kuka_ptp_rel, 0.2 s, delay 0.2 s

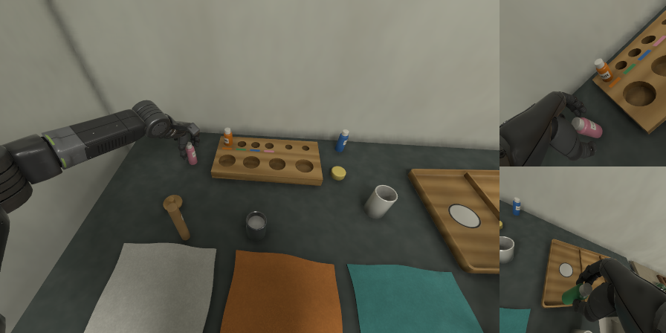R joints 89 111 -78 123 73 -67 40, 324 -517 233, 1 0 -100, 92 -40 0, 22, tips 15 28 124, 24 65 125, 6 63 125, -10 43 56, -22 42 51. L joints 78 45 -90 77 63 -46 34, 620 263 62, 0 0 -100, -99 15 0, 56, tips 15 -12 125, 24 -82 126, 7 -82 126, -10 -41 66, -21 -39 60. Torso joints 300. Base. Head 6 46. Camera 88 7 590, 67 7 -74, 10 -100 0

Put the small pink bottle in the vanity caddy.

R: GRIP(7.2)
L: GRIP(40.9)
L: SET_thumb({thumb_x 0.1, thumb_y -3.2, thumb_z 0.0})
L: SET_index({index_x 0.0, index_y 3.3, index_z 0.0})
L: SET_middle({middle_x 0.0, middle_y 3.5, middle_z 0.2})
